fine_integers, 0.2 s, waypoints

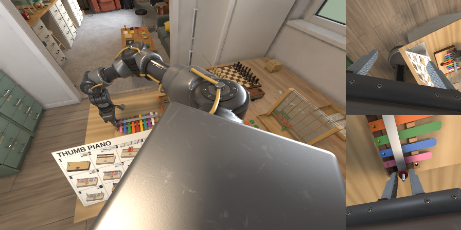R 577 -340 860, 0 0 -100, -62 78 0, 26. L 624 108 1279, 0 0 -100, 0 -100 0, 110. Head -66 52. Camera 81 -69 1502, 25 -56 -79, -91 -41 0
57743,-34005,85988,-10393,29641,28,2598,62434,10801,127936,-31414,0,4,11000,-11529,9062

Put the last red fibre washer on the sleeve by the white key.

57748,-34008,86378,-10388,29639,15,3398,62437,10786,127936,-31414,3,3,11000,-11510,9063
